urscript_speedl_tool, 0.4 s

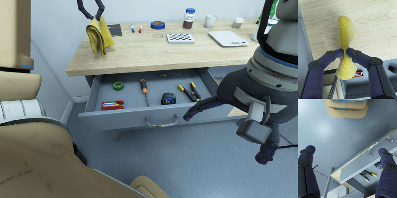R 147 239 121, 0 100 0, -79 0 62, 126, tips 0 -74 146, 0 74 147. L -226 160 621, 1 94 34, 100 -1 -2, 2, tips 0 5 145, 0 -14 144. Camera 496, 0 74 68, 100 0 0

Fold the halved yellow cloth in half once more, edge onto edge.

speedl(in_tool([0.000, 0.000, 0.000, 0.00, 0.00, 0.00]), a=5) # right
rq_move(0) # right
set_thumb([0.000, 0.000, 0.000]) # right
set_index([0.000, 0.000, 0.000]) # right
speedl(in_tool([0.000, 0.000, 0.000, 0.00, 0.00, 0.00]), a=5) # left
rq_move(255) # left
set_thumb([0.000, 0.000, 0.000]) # left
set_index([0.000, 0.000, 0.000]) # left
